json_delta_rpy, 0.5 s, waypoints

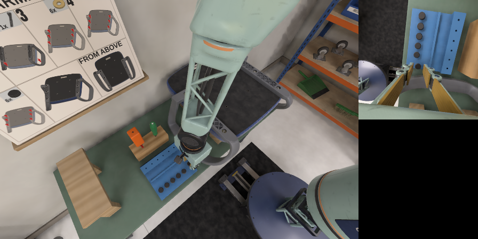R 370 -556 59, 0 0 -100, -1 -100 0, 36. Base. Camera 544 -409 841, -31 -39 -87, -78 63 -1

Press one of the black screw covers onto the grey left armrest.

{"arm": {"position": {"x": 0.0, "y": 2.0, "z": -19.1}}, "base": {"forward": 0.1, "left": -0.1, "turn_left": 0.0}}
